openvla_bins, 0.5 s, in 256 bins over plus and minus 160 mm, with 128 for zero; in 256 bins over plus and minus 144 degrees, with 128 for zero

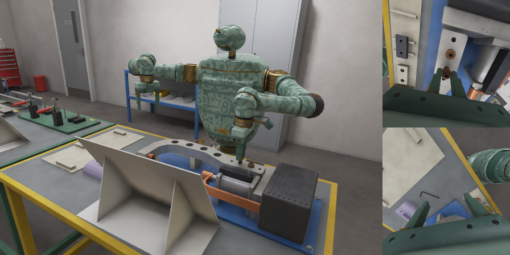R -211 -105 1207, -2 93 36, 84 -18 51, 84. L 183 104 906, -2 93 36, -52 30 -80, 22. Base. Camera 545, 2 -93 -36

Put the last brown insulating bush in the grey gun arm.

128 128 128 128 128 128 194 128 136 131 128 128 128 0 128 128 128
